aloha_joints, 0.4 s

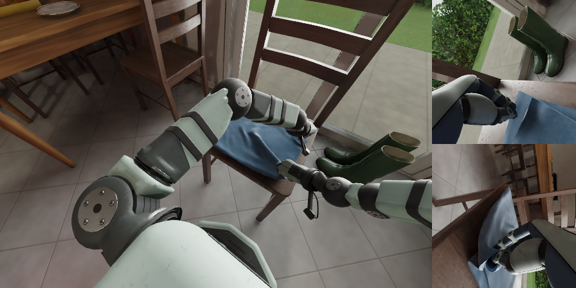R joints 127 5 15 118 -30 16 -96, 460 2 508, 43 13 -89, 1 99 14, 0, tips 12 35 103, 18 45 105, 1 44 105, -10 38 102. L joints 104 -1 42 65 25 9 -46, 673 1 488, 23 11 -97, -86 49 -15, 0, tips 12 -36 105, 18 -44 106, 4 -42 105, -10 -42 102. Torso joints 328. Camera 112 42 1050, 46 34 -82, 59 -81 0
[1.814, -0.022, 0.740, 1.129, 0.435, 0.160, -0.802, 0.00, 0.012, -0.036, 0.105, 0.018, -0.044, 0.106, 0.004, -0.042, 0.105, -0.010, -0.042, 0.102, 2.216, 0.079, 0.264, 2.054, -0.518, 0.272, -1.676, 0.00, 0.012, 0.035, 0.103, 0.018, 0.045, 0.105, 0.001, 0.044, 0.105, -0.010, 0.038, 0.102, 0.328]

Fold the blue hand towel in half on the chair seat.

[1.871, 0.040, 0.777, 1.199, 0.439, 0.073, -0.780, 0.37, 0.012, -0.015, 0.105, 0.018, -0.062, 0.107, 0.004, -0.061, 0.106, -0.010, -0.062, 0.102, 2.216, 0.079, 0.264, 2.055, -0.518, 0.272, -1.676, 0.00, 0.018, 0.069, 0.082, 0.016, 0.024, 0.094, 0.004, 0.033, 0.099, -0.010, 0.039, 0.102, 0.328]
